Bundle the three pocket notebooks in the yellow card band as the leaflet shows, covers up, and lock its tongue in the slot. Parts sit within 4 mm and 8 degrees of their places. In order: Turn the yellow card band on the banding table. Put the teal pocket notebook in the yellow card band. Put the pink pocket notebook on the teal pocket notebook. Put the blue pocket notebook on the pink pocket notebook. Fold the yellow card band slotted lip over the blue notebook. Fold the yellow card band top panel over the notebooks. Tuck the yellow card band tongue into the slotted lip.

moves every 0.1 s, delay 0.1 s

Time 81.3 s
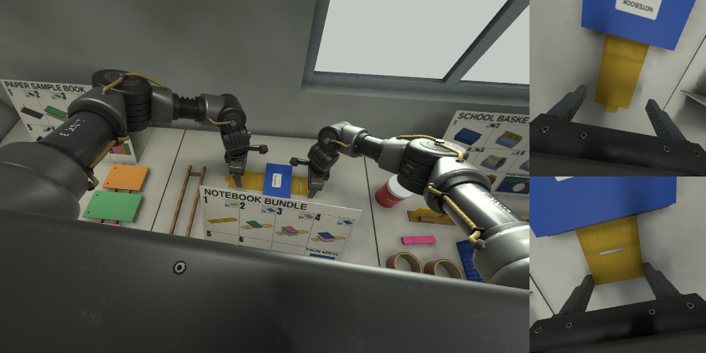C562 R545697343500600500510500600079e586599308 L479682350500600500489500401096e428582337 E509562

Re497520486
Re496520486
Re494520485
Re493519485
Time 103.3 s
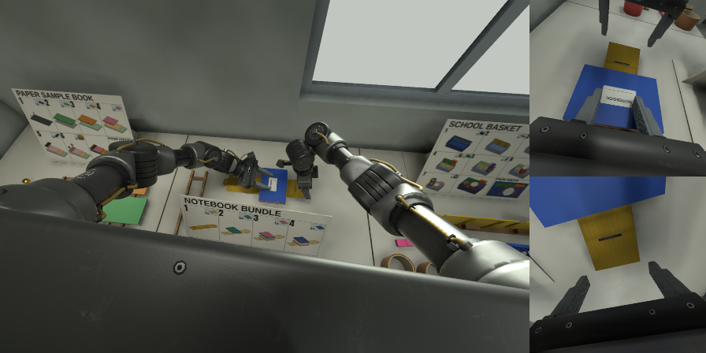C562 R544695343529596497511499599096e564611301 L507698348582556490487500401050e423612317 E509562

Re497483513
Re497484512
Re497485511
Re496485511
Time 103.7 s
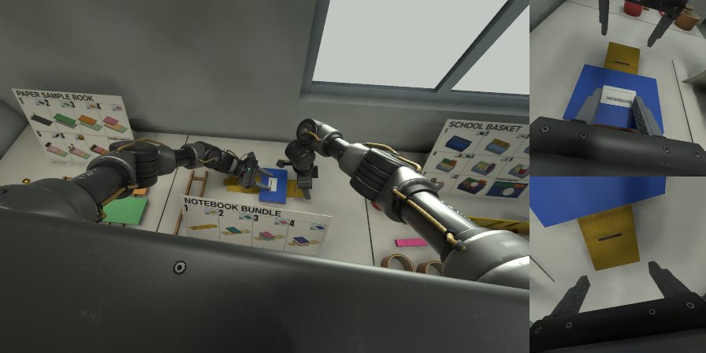C562 R544695343529596497511499599096e563604307 L507698348582556490487500401050e423612317 E509562

Re495484511
Re495484510
Re495484509
Re494484509
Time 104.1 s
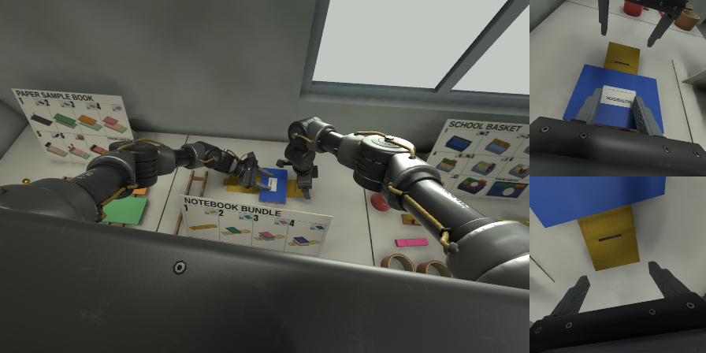C562 R544695343529596497511500599096e562598311 L507698348582556490487500401050e423612317 E509562

Re493483509
Re493485508
hold
hold
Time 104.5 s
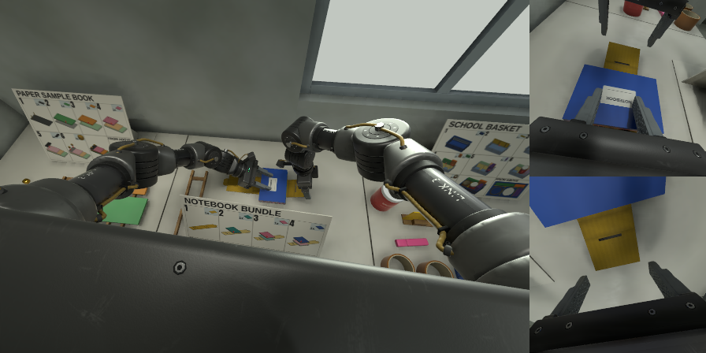C562 R544695344529596497511500599096e559591314 L507698348582556490487500401050e423612317 E509562

hold
hold
R502500500500499505497
R504500500501499511500
R506500501501500514497
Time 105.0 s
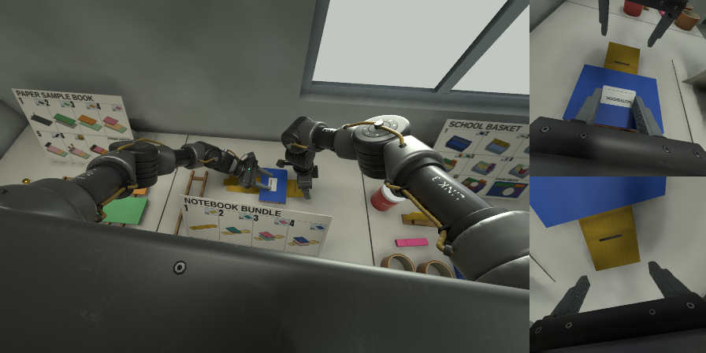C562 R544695343527596497510500599095e562590315 L507698348582556490487500401050e423612317 E509562

R506501501501500514497
R505501500501500514500
R504501500502500514497
R504502500502500515500
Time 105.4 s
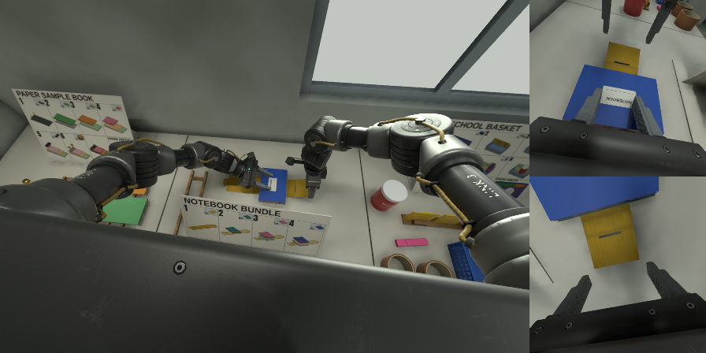C562 R546695344507600499510500599090e579589315 L506698348582556490487500401050e423612317 E509562

R505504500502500517497e540502488
R506505499502500518500e539503486
R505504499502500519497
R504504500502500519500
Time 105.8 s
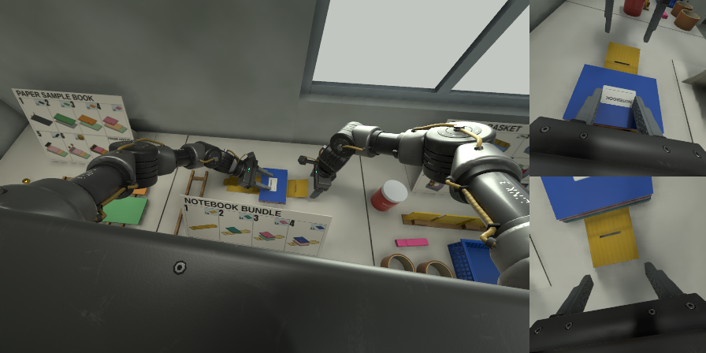C562 R548696343484599502510500599084e595590310 L507698348582556490487500401050e423612317 E509562

R504504500502500518497
R504505500502500518500
R504505500502500518497
R502505501502500516500
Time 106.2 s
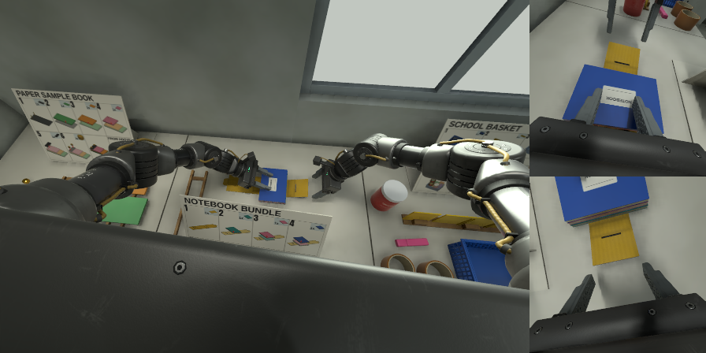C562 R549698343459591504510500599078e607594303 L507698348582556490487500401050e423612317 E509562

R499506501502500514497
R497508500501500512500
R496508500501500512497
R496508501502500512500
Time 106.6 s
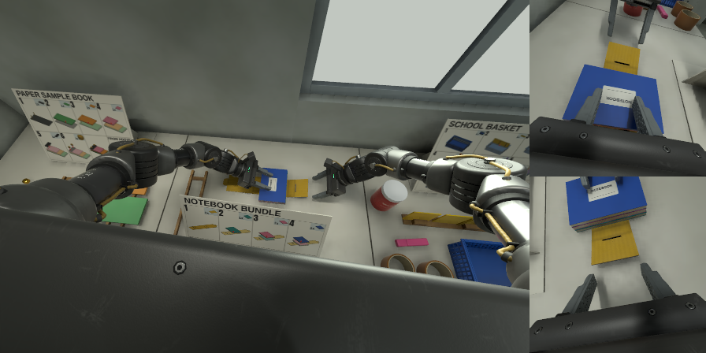C562 R549700343441581506510500600072e609600297 L507698348582556490487500401050e423612317 E509562

R497508500502500511497
R495506501501500507500
R491503501500500503497
R489501501
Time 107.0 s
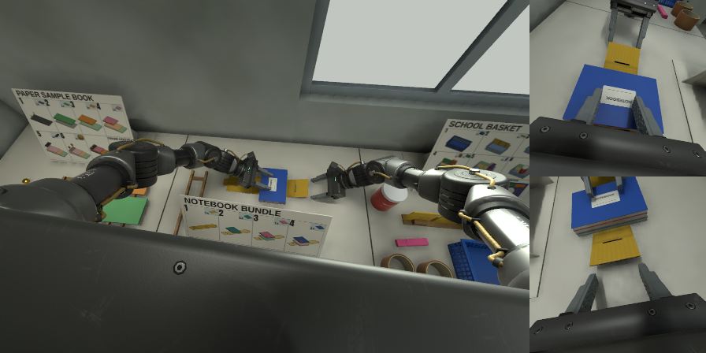C562 R548703343430571507510499600066e606605295 L506698348582556490487500401050e423612318 E509562

R491501501500501500497
R495500501
R498500501500500499497
R500500501
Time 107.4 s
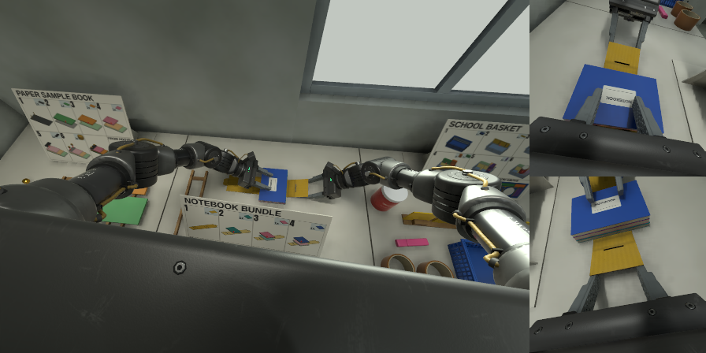C562 R544704344429570508510500599060e604606295 L507698348582556490487500401050e423612317 E509562

R500500500500500500497
hold
R500499500500500500497
R497496501
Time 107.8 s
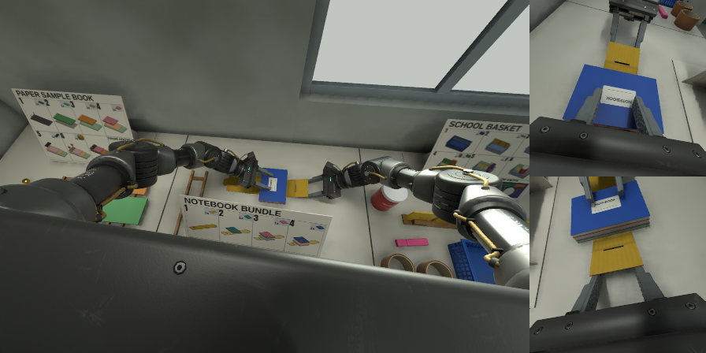C562 R544703344430571508510499599054e604606295 L507698348582556490487500401050e423612317 E509562

R494491501
R492488501
R492488500
R492488501499500501500
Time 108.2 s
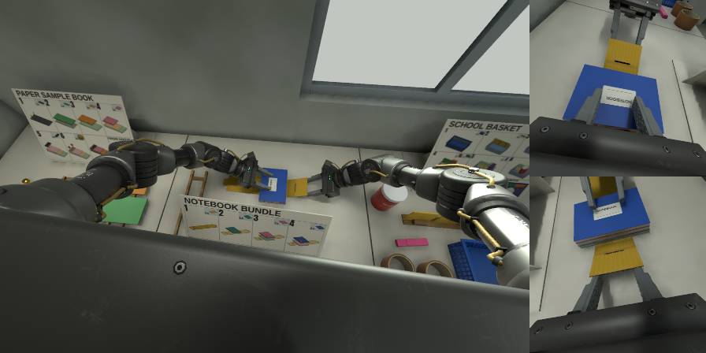C562 R542700344430571508510499599051e606605295 L507698348582556490487500401050e423612317 E509562

R492488502
R490489503
R487490502
R485491501
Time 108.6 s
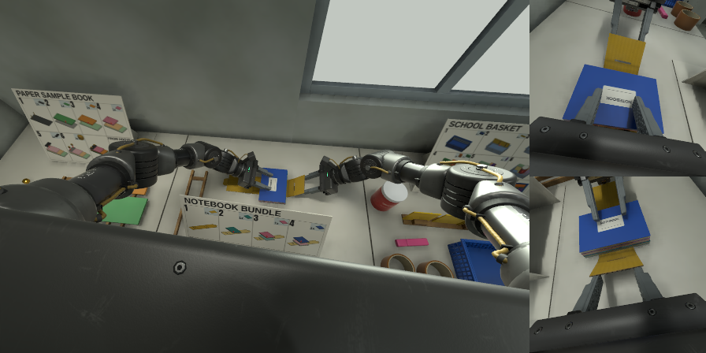C562 R538695344429570507510500599051e608602296 L507698348582556490487500401050e423612317 E509562

R485492501
R484495501
R483497501
R482498502
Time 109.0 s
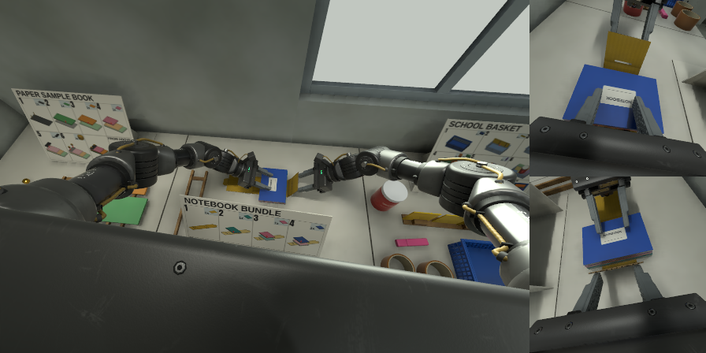C562 R532692345429570507510500599051e606602297 L507698348582556490487500401050e423612317 E509562

R483499502e491499506
R484500502
R485501502
R485502503
